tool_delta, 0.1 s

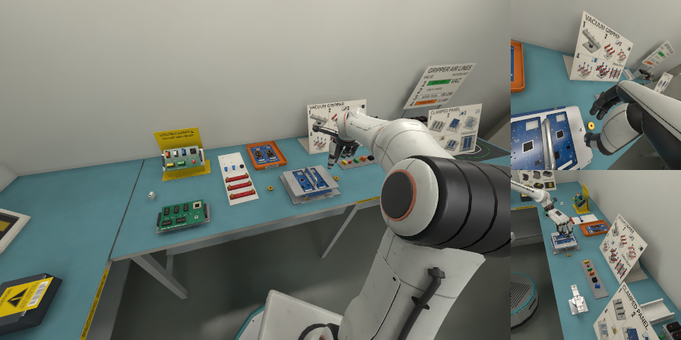R 367 519 633, 0 100 -1, 52 1 85, 42, tips 21 35 177, 34 98 178, 9 98 178, -14 57 94, -30 56 84. Base. Head 18 42. Camera 667, 0 67 74, 100 0 0

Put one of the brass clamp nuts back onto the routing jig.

R485515502499501481502t500499500i500500500m500501500r500500500l500500500 B500500500
